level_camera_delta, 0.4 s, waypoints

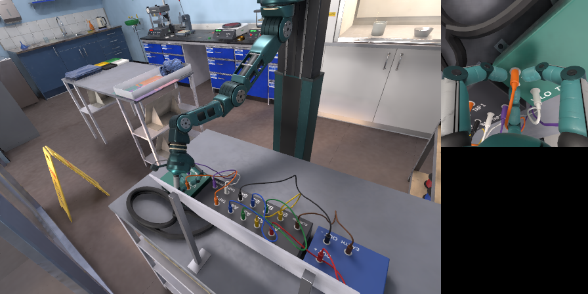R -202 614 585, 3 100 -4, 32 3 95, 25, tips 0 -21 136, 18 10 136, -18 10 137. Base. Camera 1503, -7 60 79, 99 12 0

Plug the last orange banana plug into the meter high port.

R500485500500500500499t500500500i500500500m500500500 B500500500
